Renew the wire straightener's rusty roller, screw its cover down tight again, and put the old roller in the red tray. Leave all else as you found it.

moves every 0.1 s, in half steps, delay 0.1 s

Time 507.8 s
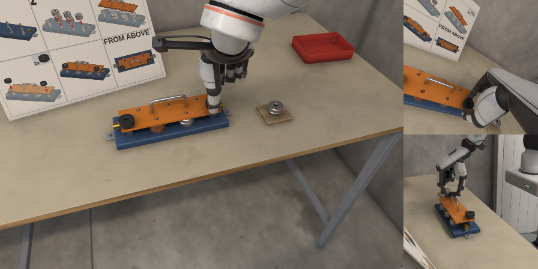C546 R504608381501600498496502600016t522541677i521592678m510564589r486561579l469559572e568486287

R502498500500500500500
hold
R502496500
Rt498510497
R502494500
hold
R502498500
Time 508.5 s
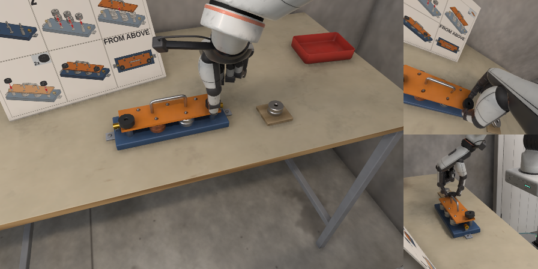C546 R504608381501600498496502600016t522540677i521592678m510564589r486561579l469559572e568486287

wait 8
Rt501510498
hold
hold
hold
hold
hold
hold
hold
Rt500505499i501495499
Rt500499500i500499500
Ri500501500
Rt500499500i500502500
Rt500498500i500502500
Rt500497500i500503500
Rt500497500
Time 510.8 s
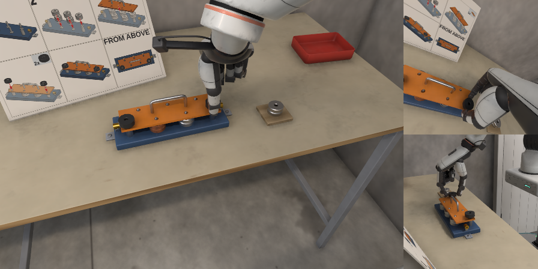C546 R504608381501600498496502600020t522538677i521594678m510564589r486561579l469559572e568486287

Ri500502500m500499507r500499502l500499502
Rm500497510r500497509l501497507
Ri500501500m499499512r500498506l501498505
Rm499500507r500496506l501498508
Rm499502505r500497505
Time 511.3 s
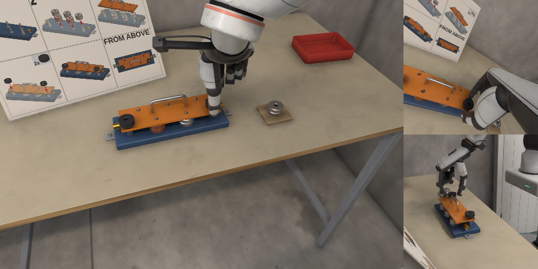C546 R504608381501600498496502600023t521535677i521597678m509561600r486559586l469556578e568486287

Rm500500503l501499505
Rm500500503r500500503
Rr500501502l500500502
R502498500500508500500m500500502r500501502
R502498500500522500500r500501502l500500501
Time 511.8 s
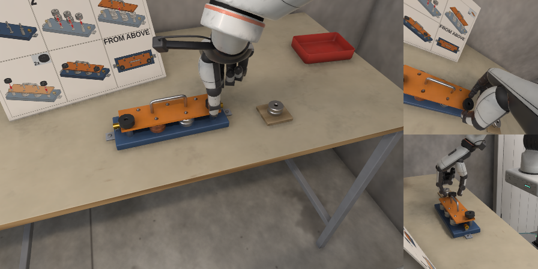C546 R504608381501600498496502600023t521535677i522598678m509562604r486556592l470555584e568486287

R501500498500532500500
R501500498500534498500
R502500500500536498500
R502498500500536498500
R502498500500536498500
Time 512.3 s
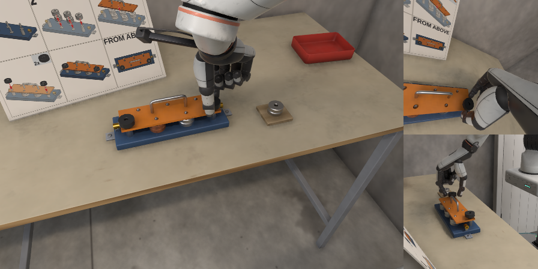C546 R504608382500600497524503597023t521535677i522598678m509561605r486557594l470555585e564488289

R502498500500536498500
R501500498500536498500
R501500498500536498500
R502498500500536498500
R502500500500536498500
